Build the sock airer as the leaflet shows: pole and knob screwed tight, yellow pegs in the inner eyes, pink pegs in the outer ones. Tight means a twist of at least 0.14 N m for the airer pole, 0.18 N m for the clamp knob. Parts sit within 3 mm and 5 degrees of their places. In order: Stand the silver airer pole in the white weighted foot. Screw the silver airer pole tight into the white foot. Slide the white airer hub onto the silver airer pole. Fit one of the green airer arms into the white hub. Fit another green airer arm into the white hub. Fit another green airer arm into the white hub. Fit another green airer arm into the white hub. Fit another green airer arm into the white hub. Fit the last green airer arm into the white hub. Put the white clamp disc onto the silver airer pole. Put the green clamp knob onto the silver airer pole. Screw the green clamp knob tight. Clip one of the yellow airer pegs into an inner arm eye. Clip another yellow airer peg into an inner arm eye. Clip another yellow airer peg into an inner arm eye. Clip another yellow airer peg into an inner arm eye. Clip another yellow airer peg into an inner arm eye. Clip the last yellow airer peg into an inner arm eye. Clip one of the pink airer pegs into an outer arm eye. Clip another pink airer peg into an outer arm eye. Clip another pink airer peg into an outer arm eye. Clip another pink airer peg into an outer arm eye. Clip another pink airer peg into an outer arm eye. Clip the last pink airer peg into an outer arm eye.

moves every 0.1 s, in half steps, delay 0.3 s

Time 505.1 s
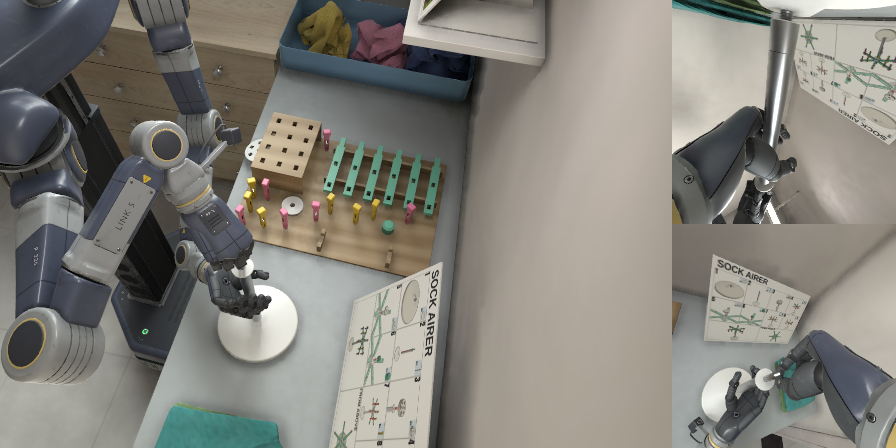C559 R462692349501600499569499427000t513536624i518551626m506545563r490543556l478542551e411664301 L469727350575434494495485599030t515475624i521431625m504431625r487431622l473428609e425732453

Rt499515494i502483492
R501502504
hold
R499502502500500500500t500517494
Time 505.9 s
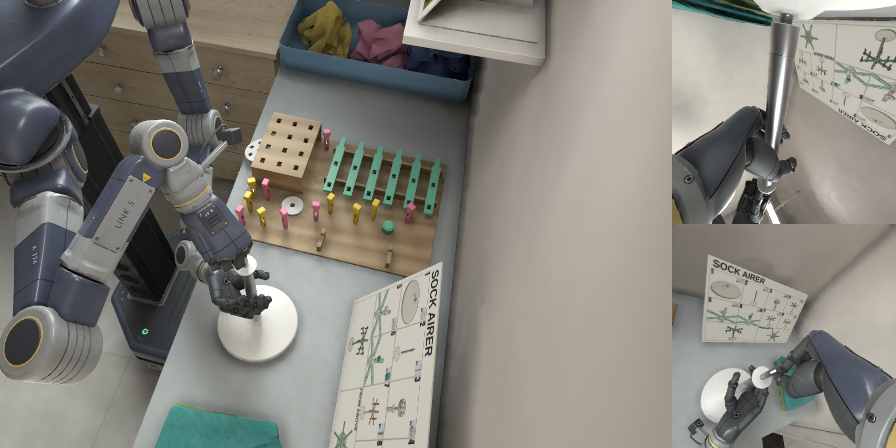C559 R462692348502600499568498426000t516540623i518547624m506545563r490543556l478542551e410663301 L469727350575434493495485599030t515475624i521431625m504431625r487431622l473428609e425732453

Rt501509497i501491496m500499503r500499502l500499501
Rt501496500i499511502m500499506r500498506l501498505
Rt500487501i498519502m500498509r500497507l500499505
Rt500486501i497521502m500499508r500499507l500499504
Rt502488501i499512500m500500505
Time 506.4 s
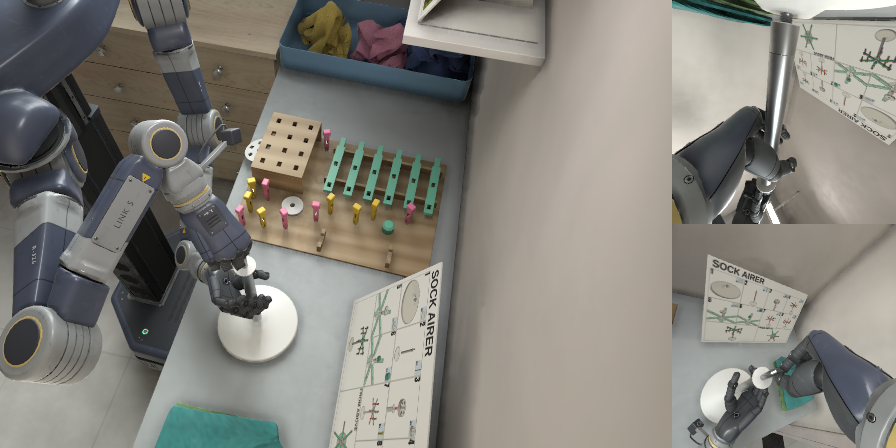C559 R461692348502600498568498426000t515540623i517548624m506545565r490542557l478541552e410663301 L469727350575434493495485599030t515475624i521431625m504431625r487431622l473428609e425732453

Rt501495500r500500502l500500502
Rt500499500m500500501r500500502
Rt500501500r500500501l501500502
hold
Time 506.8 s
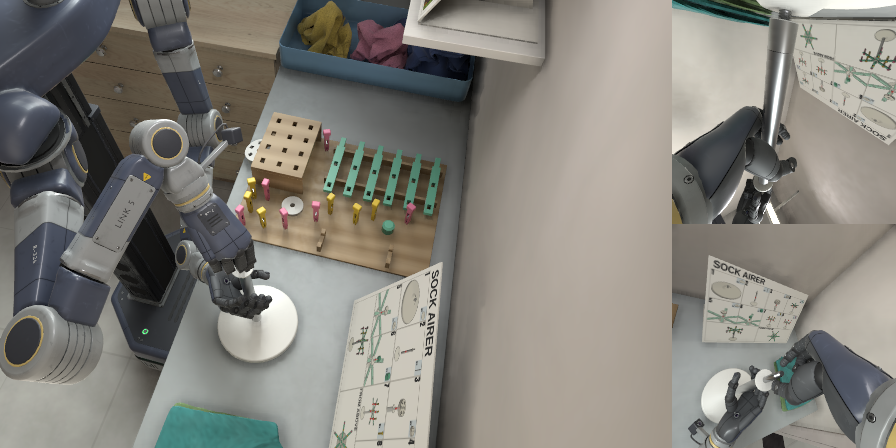C559 R462692348502600499568498426015t515526624i515567626m506543574r490540565l478540557e410663301 L469727350575434494495485599030t515475624i521431625m504431625r487431622l473428609e425732453

R499502502
Rl500499501
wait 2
R501504504501494502500
R502506506501488502500e487490498
R501506504501484502500e471476492
R499504502500480500500e457472490
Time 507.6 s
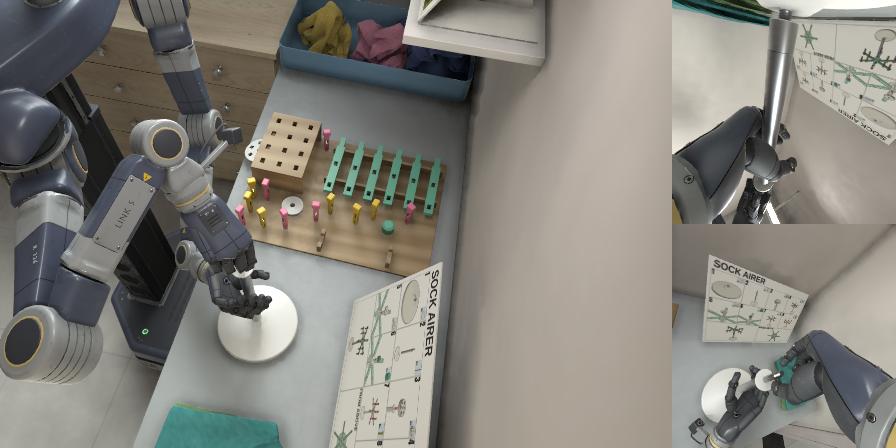C559 R462692348501600499568498426015t515526624i515567626m506543574r490540566l479539560e410663301 L469727350575434494495485599030t515475624i521431625m504431625r487431622l473428609e425732453

R497502503502474499500e451476489
R497502503502472499500e448484492 Le500502500
R499502502500472500500 L498502501499500498500
R499502504500470500500
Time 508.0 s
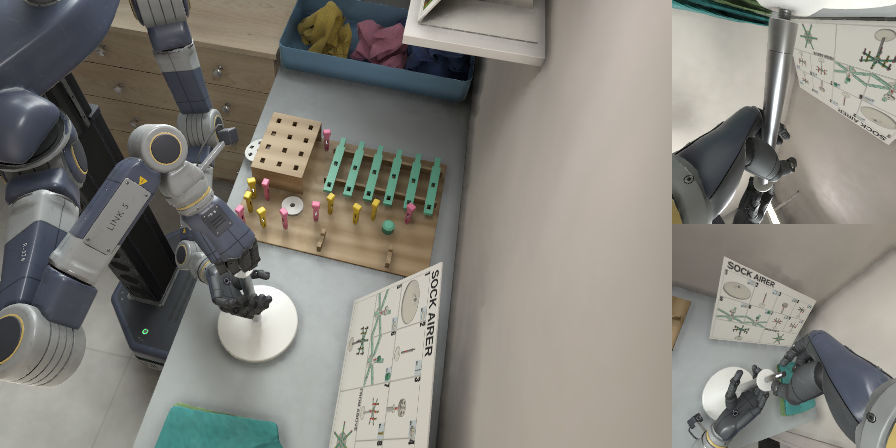C559 R462693349500600499576499435015t515526624i515567626m506543574r490540566l478539560e405659300 L469727350575434494495485599030t515475624i521431625m504431625r487431622l473428609e425732453

R499500504502470499500
R499504502502470499500e460522497 L499502502
R499504502500470500500
R497502503500472500500
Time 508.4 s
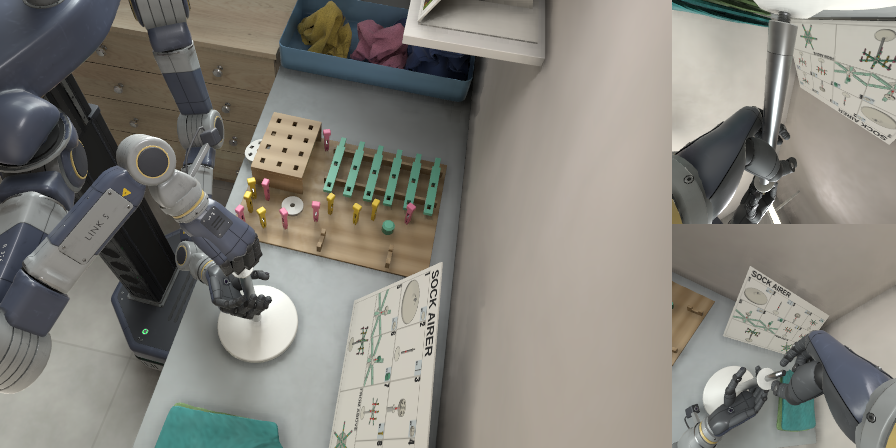C559 R462692349500600499588500453015t515526624i515567626m506543574r490540566l478539560e395659298 L469728350575434494495485599030t515475624i521431625m504431625r487431622l473428609e425732452

R499502502500472500500
R500504500500470500500
R499504502502470499500
R497502503502472499500
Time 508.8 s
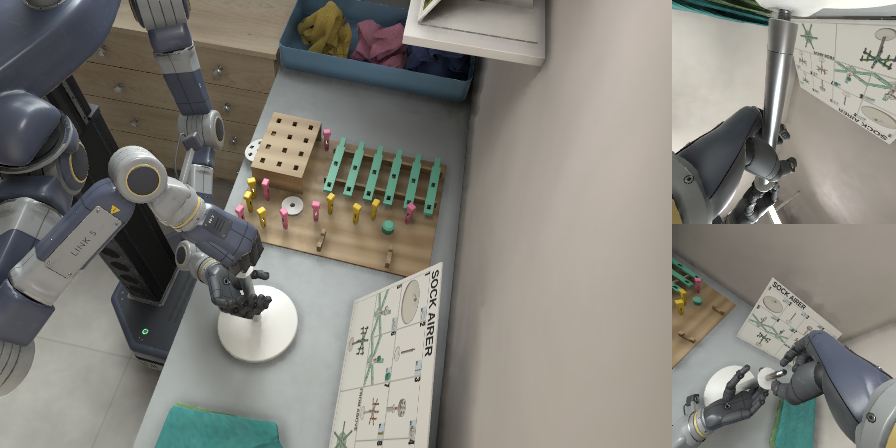C559 R462693350499600500597500474015t515526624i515567626m506543574r490540566l478539560e388664298 L469727350575434494495485599030t515475624i521431625m504431625r487431622l473428609e425733453

R499502502500472500500
R499504502500470500500e485516504
R499504502500470500500
R499502502500470500500
